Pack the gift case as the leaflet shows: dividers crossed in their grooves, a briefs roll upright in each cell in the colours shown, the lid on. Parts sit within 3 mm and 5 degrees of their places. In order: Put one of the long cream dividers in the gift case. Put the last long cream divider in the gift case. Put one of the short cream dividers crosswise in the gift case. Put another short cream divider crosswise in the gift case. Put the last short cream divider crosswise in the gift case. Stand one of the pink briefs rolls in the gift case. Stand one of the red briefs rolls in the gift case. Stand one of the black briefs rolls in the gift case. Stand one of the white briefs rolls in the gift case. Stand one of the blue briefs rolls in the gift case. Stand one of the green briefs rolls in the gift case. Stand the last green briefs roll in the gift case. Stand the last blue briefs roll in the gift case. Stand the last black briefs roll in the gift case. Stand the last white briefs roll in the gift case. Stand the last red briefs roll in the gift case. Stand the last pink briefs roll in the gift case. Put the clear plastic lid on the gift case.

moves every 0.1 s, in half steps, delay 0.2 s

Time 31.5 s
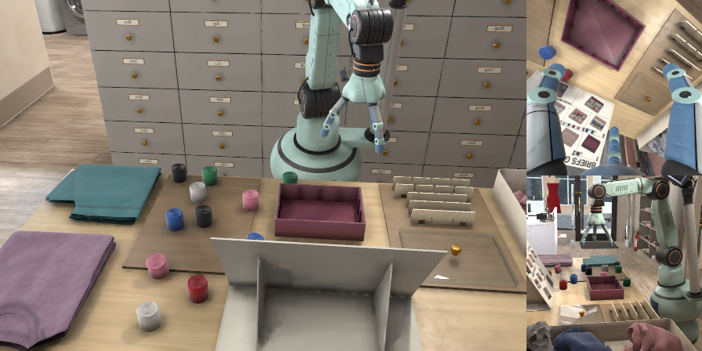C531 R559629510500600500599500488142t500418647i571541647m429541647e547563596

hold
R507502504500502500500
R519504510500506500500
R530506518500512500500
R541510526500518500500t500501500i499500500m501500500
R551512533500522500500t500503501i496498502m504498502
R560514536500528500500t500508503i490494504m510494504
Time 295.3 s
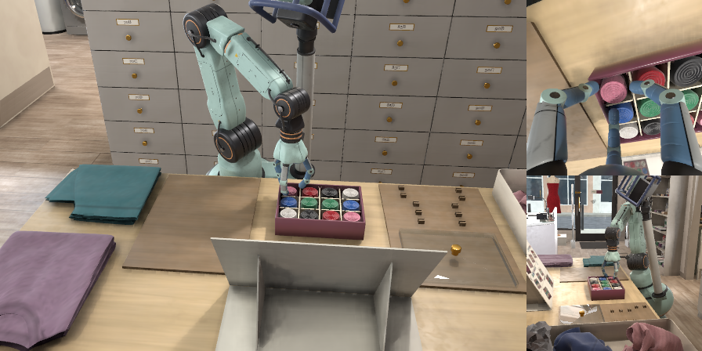C531 R520687543500600500563500422051t500466646i529517646m471516646e462587597

R500488500t500492500i505502500m494503500
R499484501t500492500i507504500m493505500
R500482500t500494500m493504500
R500488500m496503500
hold
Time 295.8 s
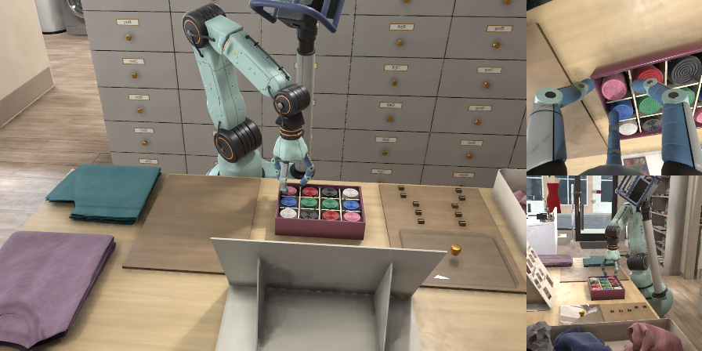C531 R520683544500600500563500422065t500458647i535520646m465520646e461587598

hold
R501498501500502500500
R504494504501504499500t500498500i502501500m498501500
R504496504504508499500
R506498506508514497500t500495500i504502500m496502500
R506500506510518496500m497502500
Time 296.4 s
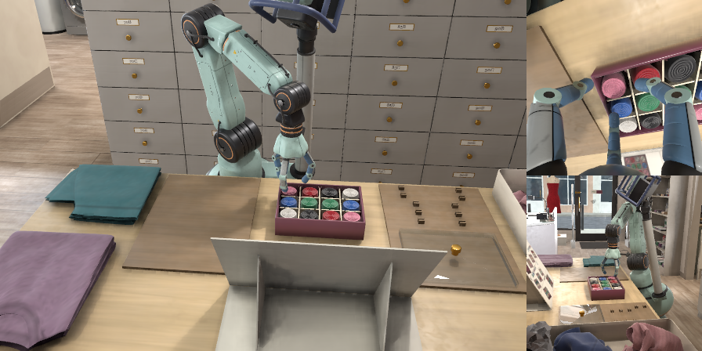C531 R521682544501600501561500421069t500457647i537521646m463521646e461587598

R504502507510520496500t500496500i504502500m496502500
R504504507508518494500
R504504504508516494500m498501500
R503504503507514496500
R503504503506512497500
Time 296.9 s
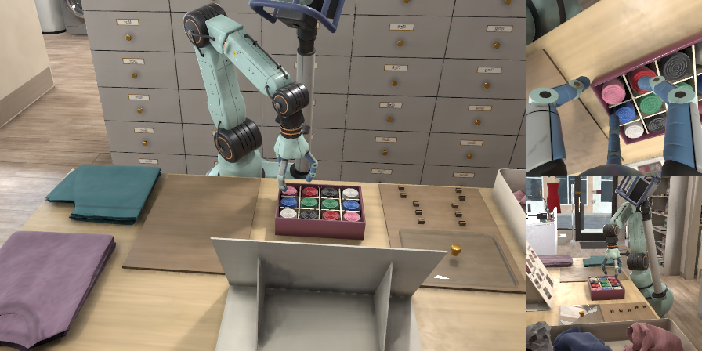C531 R522683546506599509547505412079t500452647i541524646m459524646e463587598

R500506503504508496500
R500508503503506497500
R501510501
R500510500
R500510500
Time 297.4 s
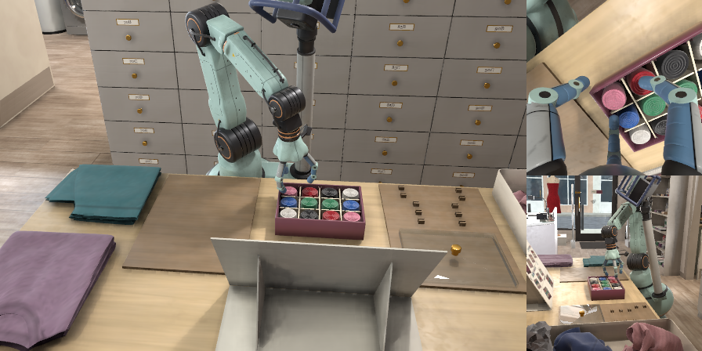C531 R523685547510599512539508408080t500452647i542524646m458524646e464587598

R500508500
R500506500
hold
R500502500
hold
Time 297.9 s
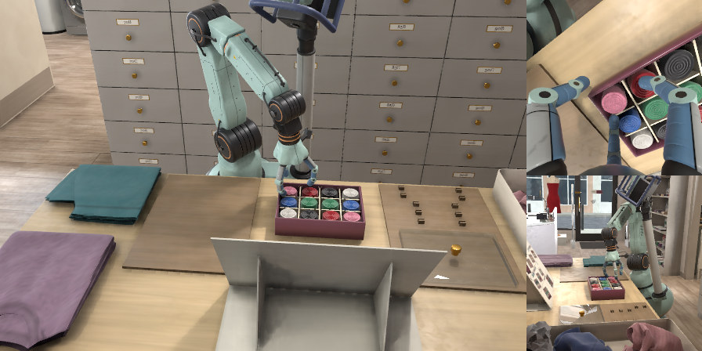C531 R523687547509599512539508408080t500452647i542524646m458524646e465587597

R500500503
hold
R501500504
R503502503
R503502503
R503500503
